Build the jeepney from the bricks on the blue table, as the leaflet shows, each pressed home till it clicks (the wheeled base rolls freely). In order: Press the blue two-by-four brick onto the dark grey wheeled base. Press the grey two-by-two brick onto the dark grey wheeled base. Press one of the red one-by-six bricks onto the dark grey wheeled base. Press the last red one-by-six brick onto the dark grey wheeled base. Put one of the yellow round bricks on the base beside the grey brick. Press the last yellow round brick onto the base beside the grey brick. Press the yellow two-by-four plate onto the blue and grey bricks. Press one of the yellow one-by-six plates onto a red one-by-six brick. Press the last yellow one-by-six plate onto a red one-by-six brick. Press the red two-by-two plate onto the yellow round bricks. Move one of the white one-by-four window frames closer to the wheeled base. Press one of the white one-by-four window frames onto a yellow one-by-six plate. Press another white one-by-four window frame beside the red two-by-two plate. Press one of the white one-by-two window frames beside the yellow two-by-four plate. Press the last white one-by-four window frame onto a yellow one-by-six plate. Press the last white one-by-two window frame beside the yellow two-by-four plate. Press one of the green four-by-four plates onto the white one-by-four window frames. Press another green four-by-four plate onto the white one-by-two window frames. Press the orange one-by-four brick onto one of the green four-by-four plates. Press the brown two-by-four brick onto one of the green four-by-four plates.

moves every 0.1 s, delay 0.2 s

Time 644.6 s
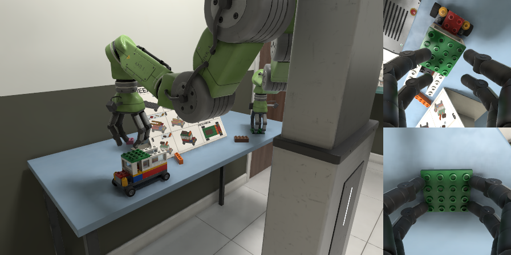C518 R587599547501600500496500400052t518466647i518534646m482534647r482466647e578525471 L455567422500600500404500527038t518527646i518473647m482473647r482527647e506522367

L497497502501482500500t500502500i500498500m500498500
Ri500499501m500499500 L497498502501483500500
L497498501500483500500i500498500m500498500r500501500
L498498501500483500500t500501500
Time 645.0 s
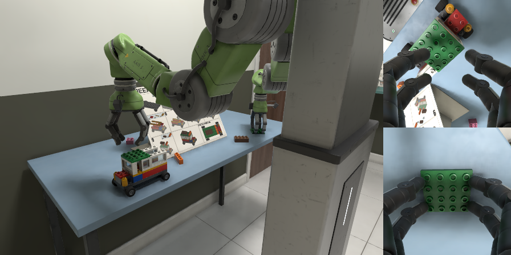C518 R587599547501600500496500400052t519466647i518534647m482534647r482466647e578525471 L454566423500600500400500501042t518529646i518471647m482471647r482529647e505521368

Rt499501500i500499500 L498498502500483500500t500501500r500502500
L498498502500484500500t500501500m500499500
L498498502500486500500
L499498501500490500500
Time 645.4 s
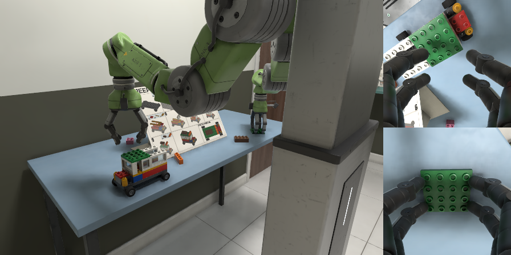C518 R587599547501600500496500400052t518466647i518534647m482534647r482466647e578525471 L453565424500600500403500477044t518530646i518470647m482470647r482530647e504519369

L499498500500493501500
hold
L500500499
hold
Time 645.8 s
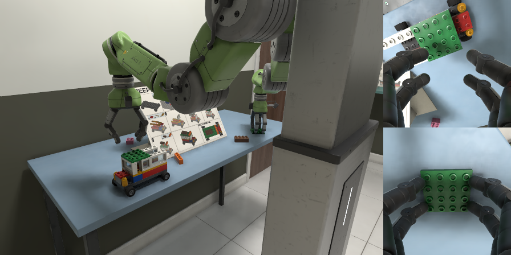C518 R587599547501600500496500400052t518466647i518534647m482534647r482466647e578525471 L452565425499600500406499466045t518530646i518470647m482469647r482531647e503519369

Rt500500499i500499499
hold
B500494500
B500483500
Rt500500501 B500471500
Ri500501500 L504498503500500500500 B500460500
